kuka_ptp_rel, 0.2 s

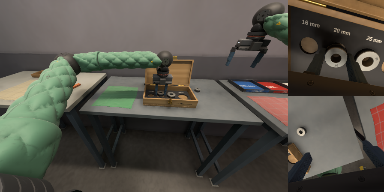R joints 97 48 -70 89 -85 116 -137, 818 -344 220, 0 0 -100, 0 -100 0, 110. L joints 101 37 -91 113 -81 92 -93, 686 66 43, 0 0 -100, 21 -98 0, 44. Torso joints 454. Head 16 34. Camera 148 23 381, 79 23 -57, 28 -96 0

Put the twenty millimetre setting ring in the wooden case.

L: PTP_REL {A1 -0.16, A2 -0.03, A3 -0.07, A4 0.03, A5 -0.18, A6 -0.11, A7 0.05}
L: GRIP(32.2)
